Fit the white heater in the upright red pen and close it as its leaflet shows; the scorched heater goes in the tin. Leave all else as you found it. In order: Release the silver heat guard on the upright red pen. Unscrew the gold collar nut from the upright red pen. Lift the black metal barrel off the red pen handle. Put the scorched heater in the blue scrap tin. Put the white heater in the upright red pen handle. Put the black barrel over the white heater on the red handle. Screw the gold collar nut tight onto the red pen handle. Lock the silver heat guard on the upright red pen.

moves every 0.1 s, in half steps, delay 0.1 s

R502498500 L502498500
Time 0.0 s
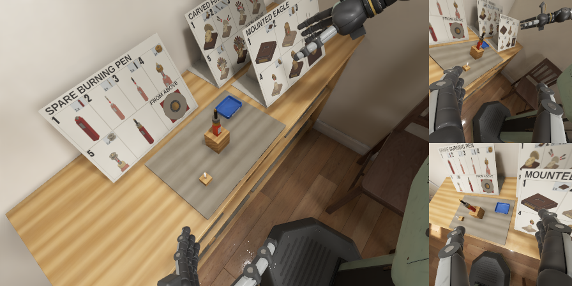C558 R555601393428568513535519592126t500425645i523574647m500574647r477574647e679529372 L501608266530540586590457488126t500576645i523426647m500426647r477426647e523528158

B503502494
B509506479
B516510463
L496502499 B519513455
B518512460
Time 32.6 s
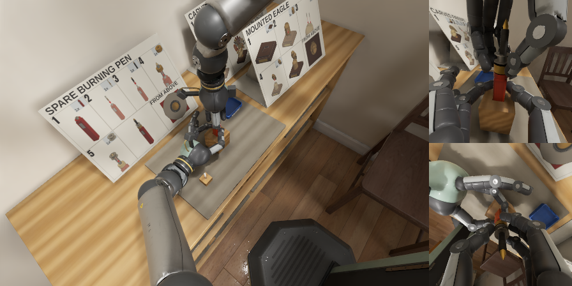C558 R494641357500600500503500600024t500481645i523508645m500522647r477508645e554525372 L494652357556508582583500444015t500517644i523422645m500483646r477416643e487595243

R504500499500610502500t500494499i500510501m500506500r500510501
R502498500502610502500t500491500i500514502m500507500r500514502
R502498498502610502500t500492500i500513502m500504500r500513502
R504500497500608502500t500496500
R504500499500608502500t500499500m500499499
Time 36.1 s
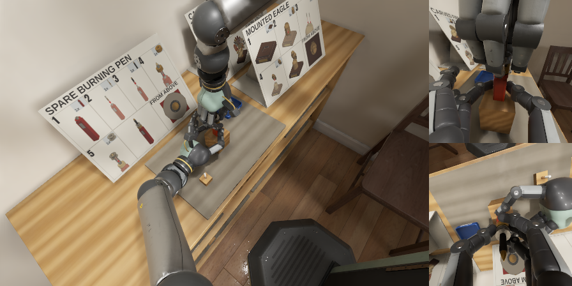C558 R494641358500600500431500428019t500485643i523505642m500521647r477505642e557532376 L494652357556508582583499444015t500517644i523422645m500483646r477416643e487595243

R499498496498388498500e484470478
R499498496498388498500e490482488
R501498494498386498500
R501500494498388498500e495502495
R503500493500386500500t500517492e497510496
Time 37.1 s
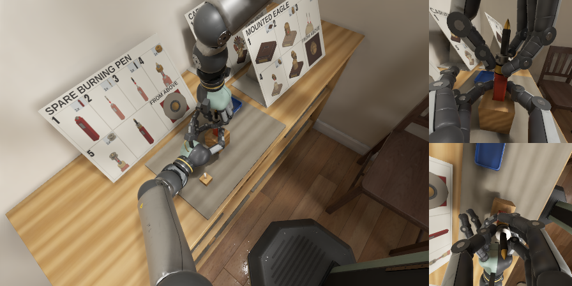C558 R493641358499600500597501474019t500485643i523504642m500521647r477504642e555526373 L494652357556508582582499443015t500517644i523422645m500484646r477416643e487595243

R508500497500386498500e495502493
R508500499499386496500e495506495
R508500499497386496500e498506498
R508500501498390498500e500506500
R509500503500390498500t500518492i500499500m500479493r500499500e498500498
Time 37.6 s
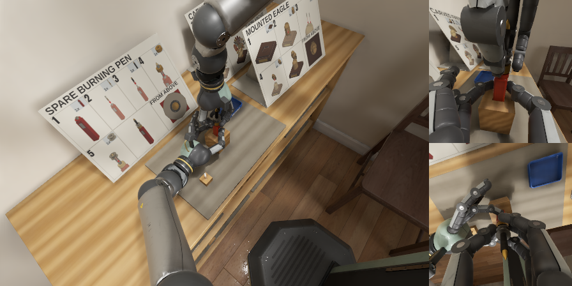C558 R493641357500600499571500570019t500485644i523505642m500521647r477505642e554526373 L495652357556508582582500443015t500517644i523422645m500484646r477416643e488595243

R509500503500388498500e497506496
R507500505500390498500e497494496
R507500507500396498500
R505500507500434500500t500517493
R505500507500476500500
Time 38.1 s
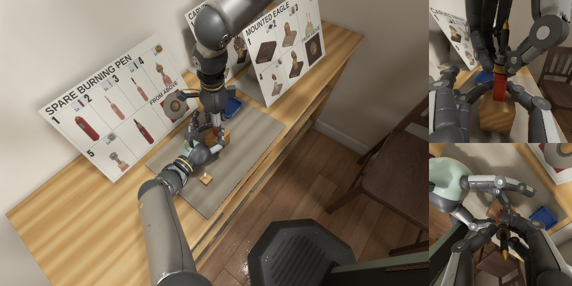C558 R494641356500600500482500598019t500485644i523504642m500521647r477504642e554524371 L494652357556508582583500444015t500517644i523422645m500484646r477416643e487595243

Rt500516494i500501501m500480493r500501501
hold
Rt500512495m500485495
Rt500504499i500500499m500495499r500500499
Rt500500499m500501500
R505500505500502500500t500500499
R505500505500510500500t500500499i500501500m500501500r500501500
R505500503502546500500i500502501m500501500r500502501
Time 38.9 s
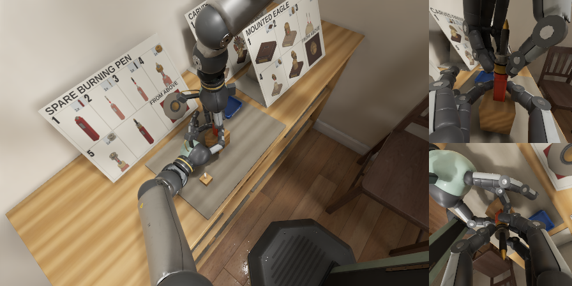C558 R494641357500600499479501598022t500482645i523505642m500522647r477505642e554523371 L494652357556508582583499444015t500517644i523422645m500484646r477416643e487595243

R504498501502586502500t500499500i500504501m500503500r500504501
R504498501502604502500t500494500i500512502m500506500r500512502
R502500502500608502500t500491500i500515503m500506500r500515503
R502500500500610502500t500490500i500514503m500504500r500514503
R504498497502608502500t500495500i500510502m500500499r500510502
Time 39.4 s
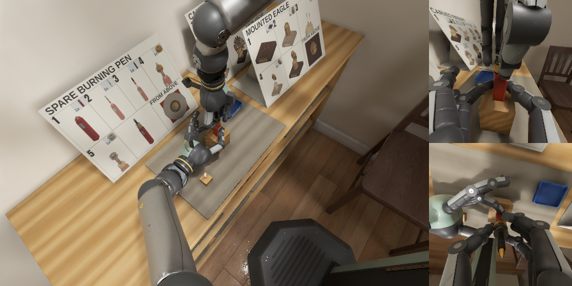C558 R494641357500600500552500586032t500477645i523514644m500527647r477514644e556530375 L494652357556508582583499444015t500517644i523422645m500484646r477416643e487595243

R504498497502610502500t500499500m500498499
R502498498500610502500i500503501m500497500r500503501
R502500500500610502500i500502501m500498500r500502501
R504500499502608500500e499520496
R504498497502608500500e495506493
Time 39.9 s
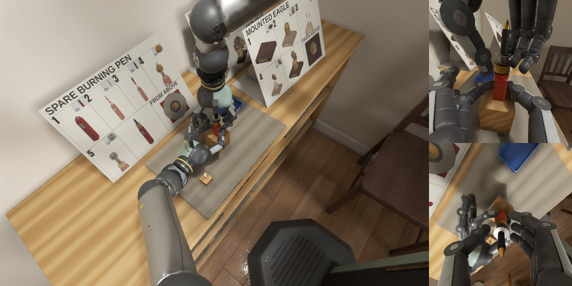C558 R494641357499600500600501499036t500473645i523524646m500526647r477524646e559538378 L494652357556508582583499444015t500517644i523422645m500484646r477416643e487595243

R502496498502610502500e495498495
R502498500500610502500e495498497
R502498500500608502500e495504497
R502498500502610502500e497500494
R504500499502610502500e499500496
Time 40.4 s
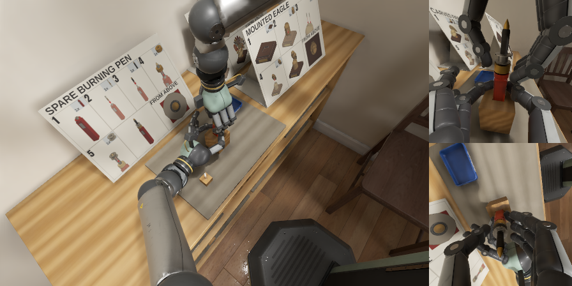C558 R494641357500600500550500413035t500473645i523525647m500526647r477525647e558539377 L494652357556508582583500444015t500517644i523422645m500484646r477416643e487595243

R504498499500608502500e498502498
R504498499500610502500t500501500i500498500m500498500r500498500e498508498
R502498500502608502500m500499500e497498494
R502498500502608502500t500509498i500495499m500495499r500495499e497498494
R502498500500610502500t500502500i500499500m500498500r500499500e495506497
